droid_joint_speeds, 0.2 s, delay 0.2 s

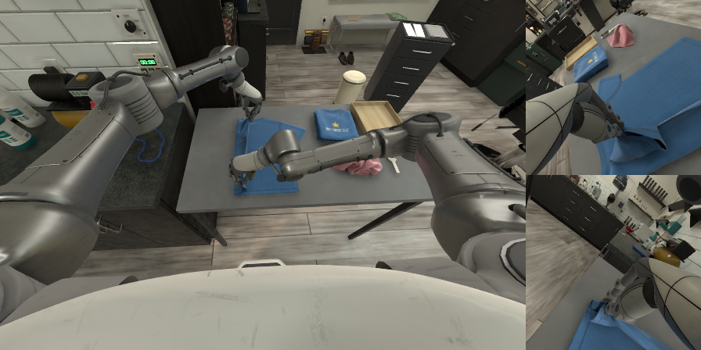R joints 62 43 -89 123 50 -27 13, 454 66 55, 0 23 -97, 0 97 23, 0, tips 17 42 135, 26 53 135, 4 51 135, -11 51 132. L joints 78 24 -68 57 101 -68 -49, 749 19 107, -1 15 -99, 1 99 15, 0, tips 18 -46 135, 27 -56 136, 7 -49 134, -11 -52 132. Torso joints 748. Base. Camera 127 -4 612, 54 -3 -84, -5 -100 0

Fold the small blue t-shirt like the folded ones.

[-0.15, 0.08, -0.02, -0.04, -0.05, 0.24, -0.16, 1.00, 0.000, 0.000, 0.000, 0.000, 0.000, 0.000, 0.000, 0.000, 0.000, 0.000, 0.000, 0.000, 0.04, -0.41, -0.03, -0.54, -0.08, -0.03, -0.11, 1.00, 0.000, 0.000, 0.000, 0.000, 0.000, 0.000, 0.000, 0.000, 0.000, 0.000, 0.000, 0.000, 0.000, 0.000, 0.000, 0.00]
